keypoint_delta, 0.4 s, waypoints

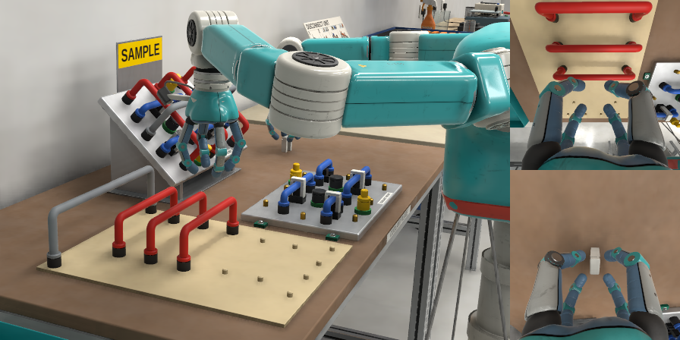R 96 439 1875, 0 100 0, 22 0 -97, 41, tips 0 -27 123, 27 0 124, 0 27 123, -27 0 123. L -61 330 1176, 0 100 0, -36 0 93, 41, tips 0 27 123, 28 0 123, 0 -28 123, -28 0 123. Base. Camera 477, 1 27 96, 100 -3 0

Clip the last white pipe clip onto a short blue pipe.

R500502502505500483495500517t500513500i487500500m500488500r512500500 L500500499499500504502500496t500500500i500500500m500500500r500500500 B500500500
